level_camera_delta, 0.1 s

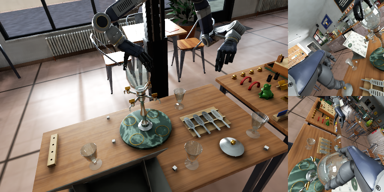R -66 370 701, 0 100 1, 100 0 -9, 96, tips 16 -13 122, 21 110 122, 5 103 126, -12 102 122, -28 99 105. L 312 434 735, -27 87 -42, 47 50 73, 48, tips 15 -4 124, 15 -89 125, 6 -43 74, -10 -40 66, -21 -39 59. Base. Camera 765, -6 61 79, 99 10 0

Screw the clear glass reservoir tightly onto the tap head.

R501500500500518500493t498511502i498481506m500493500r501497500l500500500 L500500500500500500499t500500500m500500500r500500500l500500500
